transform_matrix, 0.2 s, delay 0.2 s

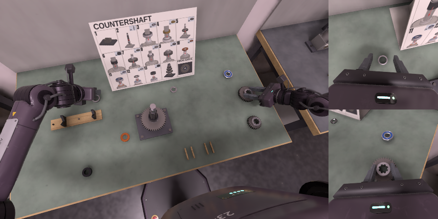R 450 -422 880, 60 37 -71, 52 -85 0, 41. L 608 299 923, 48 -16 -87, -31 -95 0, 60. Base. Camera 222 103 1577, 33 -13 -94, -26 -96 5
right matrix: 0.605 0.521 0.603 0.450 0.365 -0.854 0.372 -0.422 0.708 -0.005 -0.706 0.880; gripper: 0.041
left matrix: 0.823 -0.311 0.476 0.608 -0.269 -0.951 -0.155 0.299 0.501 0.000 -0.866 0.923; gripper: 0.060
base: 0.000 0.000 0.000

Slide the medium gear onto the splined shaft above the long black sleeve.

right matrix: 0.596 0.540 0.595 0.455 0.380 -0.842 0.383 -0.413 0.707 -0.002 -0.707 0.923; gripper: 0.031
